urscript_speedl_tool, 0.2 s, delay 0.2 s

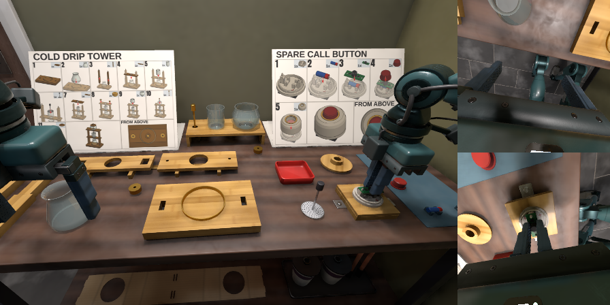R 307 307 334, 0 100 0, 4 0 -100, 12. L -254 232 201, 0 100 0, 100 0 5, 110. Base. Camera 364, 0 56 83, 100 0 0

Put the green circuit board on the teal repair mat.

speedl(in_tool([-0.001, 0.000, -0.013, 0.00, 0.00, 0.00]), a=5) # right
rq_move(236) # right
speedl(in_tool([0.000, 0.000, 0.000, 0.00, 0.00, 0.00]), a=5) # left
rq_move(0) # left
set_base([0.000, 0.000, 0.00])
